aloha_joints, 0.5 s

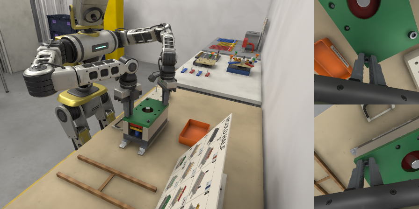R joints 88 48 -85 113 -90 93 -105, 406 -177 996, 1 0 -100, 17 98 0, 12. L joints 105 8 -111 75 -70 77 112, 487 4 995, 0 0 -100, -77 64 0, 12. Torso joints 439. Base. Camera 832 -778 1436, -39 79 -47, 88 47 6
[1.836, 0.139, -1.934, 1.310, -1.222, 1.336, 1.954, 0.11, 1.529, 0.834, -1.480, 1.969, -1.578, 1.631, -1.833, 0.11, 0.439, 0.000, 0.000, 0.000]

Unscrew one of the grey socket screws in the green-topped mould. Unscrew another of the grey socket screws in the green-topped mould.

[1.883, 0.117, -2.009, 1.305, -1.152, 1.291, 2.803, 0.25, 1.532, 0.831, -1.484, 1.968, -1.574, 1.633, -2.702, 0.25, 0.439, 0.000, 0.000, 0.000]
